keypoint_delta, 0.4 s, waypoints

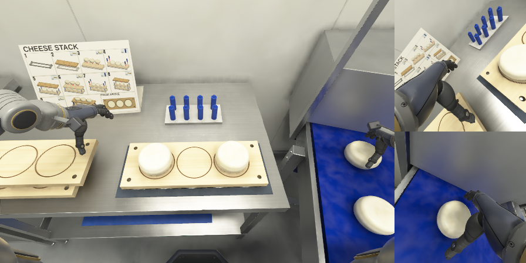R 628 596 379, -2 100 -3, 52 4 85, 96, tips 15 -31 112, 21 124 113, 4 124 113, -13 125 110, -29 120 89. L -313 472 365, 0 100 0, -27 0 -96, 96, tips 15 25 115, 21 -119 116, 5 -120 117, -12 -120 114, -28 -116 93. Base. Head 0 52. Camera 636, 0 78 62, 100 0 0

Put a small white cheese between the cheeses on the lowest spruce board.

R499541499501500500501500501t500500500i500500500m500500501r500500500l500500500 L500500500t500501500i500500500m500500500r500500500l499500500 B500500500 E501500
